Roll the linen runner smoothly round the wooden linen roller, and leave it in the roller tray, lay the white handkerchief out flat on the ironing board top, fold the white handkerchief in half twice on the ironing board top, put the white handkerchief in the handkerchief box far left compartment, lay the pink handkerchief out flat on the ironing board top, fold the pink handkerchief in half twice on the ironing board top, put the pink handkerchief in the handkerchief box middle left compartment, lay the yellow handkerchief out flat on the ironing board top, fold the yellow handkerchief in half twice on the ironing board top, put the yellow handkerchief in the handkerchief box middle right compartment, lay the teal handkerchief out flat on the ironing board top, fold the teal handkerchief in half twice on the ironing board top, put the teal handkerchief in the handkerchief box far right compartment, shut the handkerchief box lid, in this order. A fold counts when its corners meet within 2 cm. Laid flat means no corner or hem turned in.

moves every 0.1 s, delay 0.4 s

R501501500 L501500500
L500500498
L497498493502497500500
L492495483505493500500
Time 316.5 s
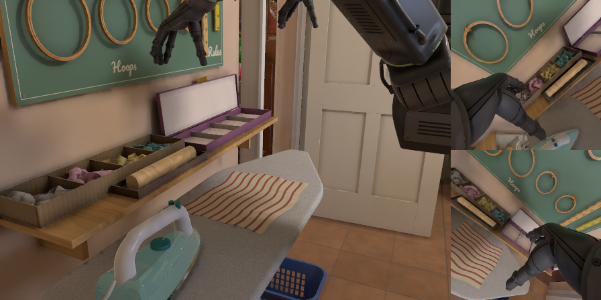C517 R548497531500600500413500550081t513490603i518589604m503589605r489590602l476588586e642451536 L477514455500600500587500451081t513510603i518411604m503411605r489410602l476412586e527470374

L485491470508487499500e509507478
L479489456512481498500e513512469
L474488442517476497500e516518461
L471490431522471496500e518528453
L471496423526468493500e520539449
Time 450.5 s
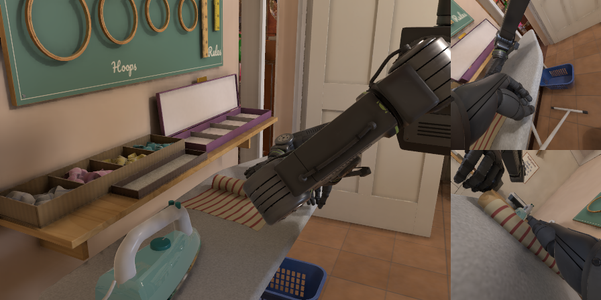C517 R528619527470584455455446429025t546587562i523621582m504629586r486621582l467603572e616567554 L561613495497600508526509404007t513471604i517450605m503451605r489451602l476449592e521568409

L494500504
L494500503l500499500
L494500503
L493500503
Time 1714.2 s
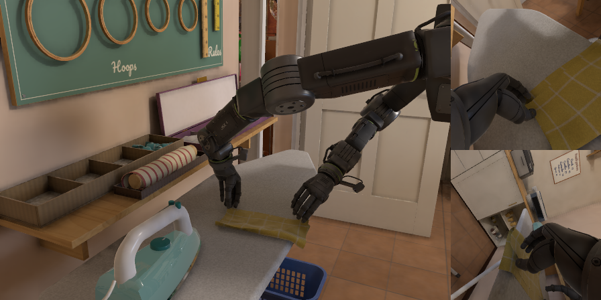C517 R548612472447585492464469412020t513523605i518556605m503556605r489556602l477558592e621563554 L502612491496593464462466414021t512477604i518444605m503444605r489444602l477442592e528525437

R504490505 L504490504
R504486504 L504485503
R504482503 L503481502
R504481502 L503480501
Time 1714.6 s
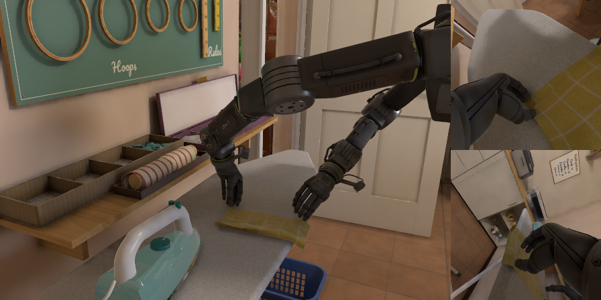C517 R549612474447585492464469412022t513522605i518557605m503556605r489557602l477558592e622563556 L503612494496593464462466414021t512477604i518444605m503443605r489443602l477441592e529525438

R503485501 L503485501
L502491500
hold
hold
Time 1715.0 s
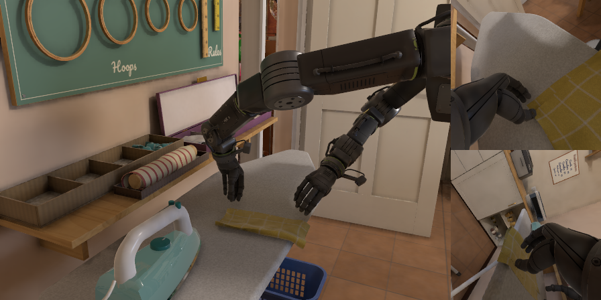C517 R550608475447585492464469412022t513522605i518557605m503556605r489557602l477558592e623561559 L504608495496593464462466414021t512477604i518444605m503443605r489443602l477441592e528522437

R500500500500499501500
hold
R501501500
R501501500500500500500
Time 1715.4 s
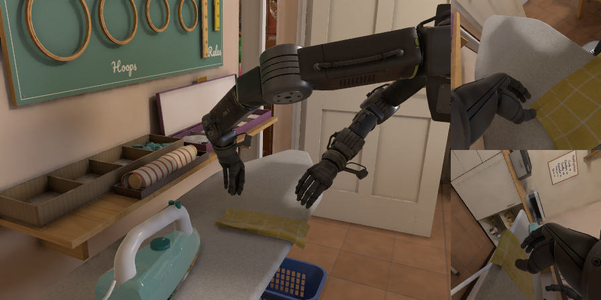C517 R550604476447585492463469412022t513522605i518557605m503556605r489557602l477558592e622559560 L505604495496593464462466414021t512477604i518444605m503443605r489443602l477441592e527520436

L501500498
L499502487501500500500
L496503475502499500500e497496477
L494504465504499500500e496496468
